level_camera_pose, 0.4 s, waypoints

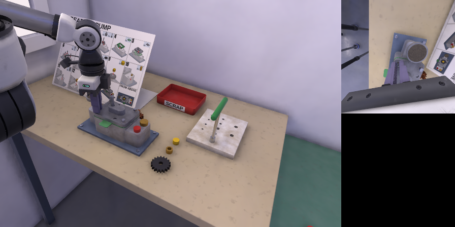R -198 418 596, 0 100 0, 6 0 100, 9. Base. Camera 517, 4 58 81, 100 -7 0
R451604399500600500506500600009 B500500500

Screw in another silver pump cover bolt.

R451605399500600500543500590006
